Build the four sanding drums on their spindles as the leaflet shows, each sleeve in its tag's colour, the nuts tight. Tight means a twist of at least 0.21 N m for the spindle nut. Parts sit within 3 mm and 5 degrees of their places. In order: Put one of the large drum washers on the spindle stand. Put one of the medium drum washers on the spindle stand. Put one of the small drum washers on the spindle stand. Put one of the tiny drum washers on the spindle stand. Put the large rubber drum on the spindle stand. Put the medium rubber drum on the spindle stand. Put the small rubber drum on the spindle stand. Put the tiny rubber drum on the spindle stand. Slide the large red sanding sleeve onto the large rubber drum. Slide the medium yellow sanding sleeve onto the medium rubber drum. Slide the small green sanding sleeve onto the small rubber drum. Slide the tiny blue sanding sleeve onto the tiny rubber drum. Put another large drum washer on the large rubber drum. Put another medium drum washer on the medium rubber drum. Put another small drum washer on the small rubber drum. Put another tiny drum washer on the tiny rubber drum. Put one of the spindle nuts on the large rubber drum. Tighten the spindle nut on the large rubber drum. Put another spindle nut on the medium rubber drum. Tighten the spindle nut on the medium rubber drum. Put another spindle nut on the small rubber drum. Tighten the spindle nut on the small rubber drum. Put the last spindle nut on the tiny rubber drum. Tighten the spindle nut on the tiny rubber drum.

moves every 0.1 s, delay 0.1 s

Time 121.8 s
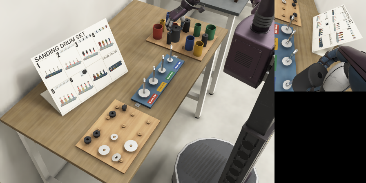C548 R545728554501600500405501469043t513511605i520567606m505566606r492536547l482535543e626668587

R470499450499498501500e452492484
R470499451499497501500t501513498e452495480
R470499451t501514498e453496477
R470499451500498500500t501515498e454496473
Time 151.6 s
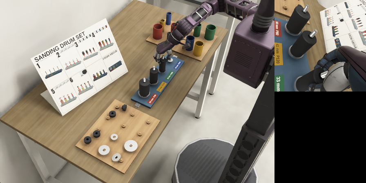C548 R532759533499600501403499476026t513518604i520556606m505557605r492536547l482535543e605706582

Rt501509499i500496499m500496499
Rt500503500i500498500m500498500
R500501499t500499500i500501500m500501500
Rt500497500i500503500m500503500
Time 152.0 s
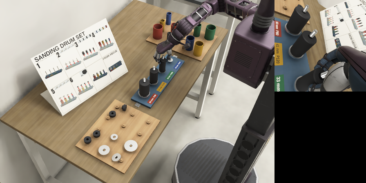C548 R532759533499600501403499476028t512517605i520557606m505558605r492536547l482535543e605706582

Rt500495500i500505500m500505500
Rt501492500i500511500m500509500r500500501l501498502
Rt501496500i500508500m500506500r500498505l500499502
Rt500499500r500499504l500498505
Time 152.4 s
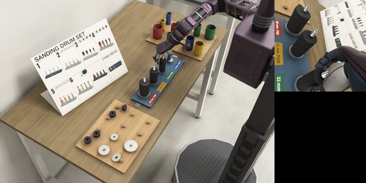C548 R532760533499600501403499476041t512511605i520565606m505565605r492536548l482534544e605706582

Rl500499503
Ri500499500r500500502
R500497499l501500501
R500485499r500500502l501500501
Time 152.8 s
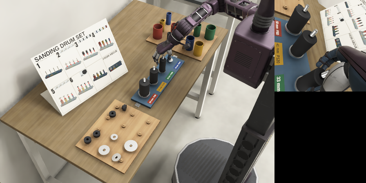C548 R532759533499600501403499476043t512512605i520567606m505567605r492535552l482533547e605706582

R500471500l500500501
R502460508r500500502l500500502
R504458519
R508472535500498500500
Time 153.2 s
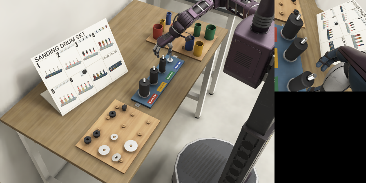C548 R532747535499600502403499476042t512512605i520566606m505567605r492535554l482533549e606700583

R511487548499497499500r500499501
R512497556499497499500
R512499558e533492508
R512499558500498500500e530495506
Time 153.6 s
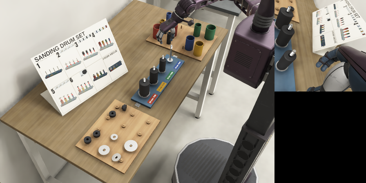C548 R536742552499600500404500473042t512512605i520566606m505567605r492534555l482533550e618694588

R512499558500497500500
R512501556500497499500
R512506555500497499500
R510518548
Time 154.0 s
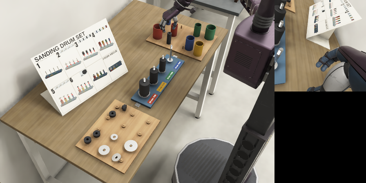C548 R542742579500600499405500469042t512512605i520566606m505567605r492534556l482533550e628694590

R508529539501498500500
R505532523
R503527510
R501516501
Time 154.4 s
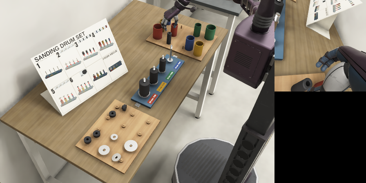C548 R545753593500600499406500467042t512512605i520566606m505567605r492534556l482533550e630700589

R500505499
hold
hold
R500507499t500504499i500497499m500498499
R500516499t501515497i499492498m500493498r500500498l500500499e497504499
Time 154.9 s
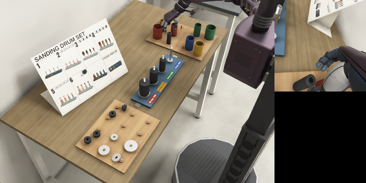C548 R545756593500600500406500467042t512512605i520566606m505567605r492534556l482533550e630702589

R500520499t501506499i500496499m500497499r500500499l501500500
R500518499t501516497i499491499m500492499r500500498l500500499
R500512499t500494501i500503501m500501501r500500501l500500501
Ri500503501
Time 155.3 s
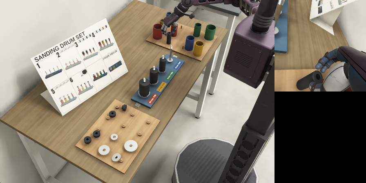C548 R545762593500600500406500467028t513521603i520561604m505562604r492534554l482533549e628704588

Rt499490502i501505501
hold
Rt500499500
Rt500506500i500494500m500490500
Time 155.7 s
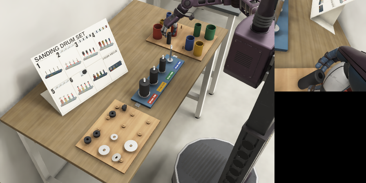C548 R545764593500600500406500467035t513515605i520563606m505563605r492534555l482533550e628705588

hold
Ri500494500m500495500
Rt500504500i500494500m500497500
Rt500504500
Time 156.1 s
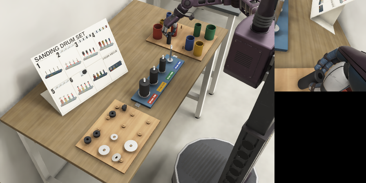C548 R545764593500600500406500467023t513520605i520557606m505555605r492534555l482533550e628705588

Rt500505500
Rt501511497i499495498m500495498r500500499l500500499
Rt502522492i498489496m500490495r500500498l501500498
R500496498t503526490i498487495m499488494r500500497
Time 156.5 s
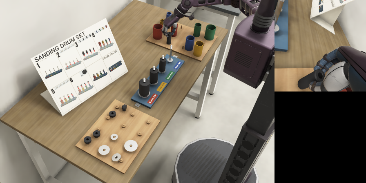C548 R545764593500600500406500467019t513523605i520554605m505554605r492534555l482533550e628705588

R500489498t502523491i498488496l501500498
R500476499t502523491i498487496m499488495r500500498l501500498
R500462499r500500498
R500452498t502521492i498488496m501489495r500500498l500500498
